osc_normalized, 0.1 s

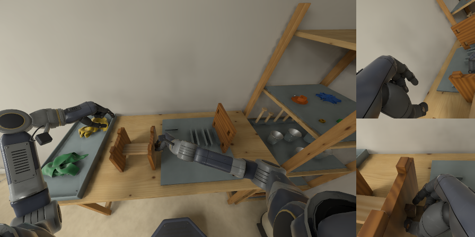R 483 77 946, 7 67 -73, 99 -12 -1, 18, tips 15 24 124, 15 70 126, 6 44 72, -10 41 62, -21 40 57. L 499 267 1135, 32 -39 -86, -55 66 -51, 22, tips 15 -21 125, 15 -72 125, 6 -43 74, -10 -40 66, -21 -40 59. Base. Camera 116 -5 1496, 72 -6 -69, -8 -100 0

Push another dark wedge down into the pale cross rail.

[0.000, 0.000, 0.000, 0.000, 0.000, 0.000, 0.63, 0.000, 0.000, 0.000, 0.000, 0.000, 0.000, 0.000, -0.001, 0.006, 0.000, 0.000, 0.000, 0.000, 0.000, 0.000, 0.000, 0.000, 0.000, 0.000, 0.000, 0.000, 0.55, 0.000, 0.000, 0.000, 0.000, 0.000, 0.000, 0.000, 0.000, 0.000, 0.000, 0.000, 0.000, 0.000, 0.000, 0.000, 0.000, 0.000, 0.000]
